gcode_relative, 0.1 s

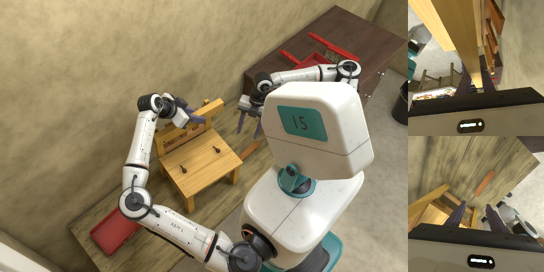R 396 -238 188, -3 24 -97, -92 -39 -6, 60. L 499 -58 373, -12 -66 -74, 98 -19 1, 26. Base. Camera -40 453 1321, 40 -40 -82, -72 -70 -1

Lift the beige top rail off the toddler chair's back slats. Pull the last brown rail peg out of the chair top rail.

T1 G91 G1 X-1.5 Y-12.7 Z-17.1 A1.1 B1.0 C-4.3 S60.3
T2 G91 G1 X-16.1 Y2.5 Z-17.6 A0.0 B0.0 C0.0 S0.5
